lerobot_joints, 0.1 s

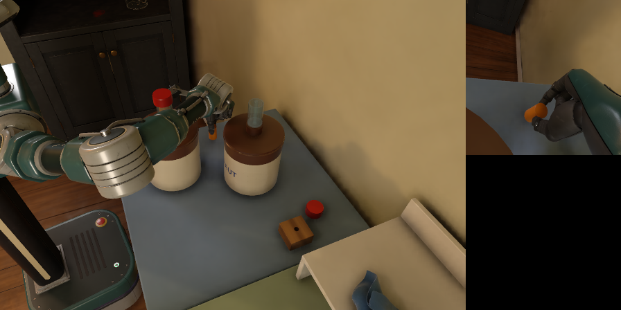R joints -47 127 45 101 129 -45 -23, 537 -167 821, -6 1 -100, 62 79 -3, 9, tips 15 31 124, 15 64 125, 7 45 63, -10 42 56, -22 41 51. Torso joints 445. Camera 201 -848 1491, 35 59 -72, 87 -50 1
{"j1.pos": -47.3, "j2.pos": 127.3, "j3.pos": 44.8, "j4.pos": 101.3, "j5.pos": 128.9, "j6.pos": -44.8, "j7.pos": -23.1, "grip.pos": 9, "thumb_x.pos": 15.1, "thumb_y.pos": 30.7, "thumb_z.pos": 123.8, "index_x.pos": 15.2, "index_y.pos": 63.6, "index_z.pos": 124.7, "middle_x.pos": 6.8, "middle_y.pos": 45.2, "middle_z.pos": 62.7, "ring_x.pos": -9.7, "ring_y.pos": 42.1, "ring_z.pos": 56.4, "little_x.pos": -21.6, "little_y.pos": 41.5, "little_z.pos": 51.1, "t1.pos": 444.8}

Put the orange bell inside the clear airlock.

{"j1.pos": -47.1, "j2.pos": 127.3, "j3.pos": 45.0, "j4.pos": 101.2, "j5.pos": 129.0, "j6.pos": -45.2, "j7.pos": -23.2, "grip.pos": 0, "thumb_x.pos": 16.2, "thumb_y.pos": 45.8, "thumb_z.pos": 119.0, "index_x.pos": 17.3, "index_y.pos": 49.0, "index_z.pos": 120.1, "middle_x.pos": 6.8, "middle_y.pos": 45.2, "middle_z.pos": 62.6, "ring_x.pos": -9.8, "ring_y.pos": 42.3, "ring_z.pos": 56.3, "little_x.pos": -21.1, "little_y.pos": 41.1, "little_z.pos": 51.2, "t1.pos": 444.8}
